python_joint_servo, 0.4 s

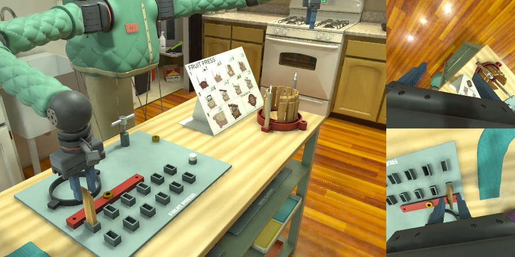R joints 90 70 -97 70 -88 83 -3, 800 -775 131, 0 0 -100, 6 -100 0, 28. L joints 98 61 -82 90 93 -104 60, 810 489 363, 0 0 -100, 51 -86 0, 110. Torso joints 698. Base. Camera 1396 -1097 615, -57 69 -45, 77 63 0
right.servo_j([1.570, 1.214, -1.690, 1.216, -1.530, 1.450, -0.057])
right.gripper.move(0.028)
left.servo_j([1.702, 1.067, -1.431, 1.575, 1.630, -1.818, 1.049])
left.gripper.move(0.110)
torso.move(0.698)
base.move(0.000, 0.000, 0.000)

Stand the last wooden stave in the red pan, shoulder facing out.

right.servo_j([1.570, 1.215, -1.690, 1.217, -1.530, 1.452, -0.056])
right.gripper.move(0.000)
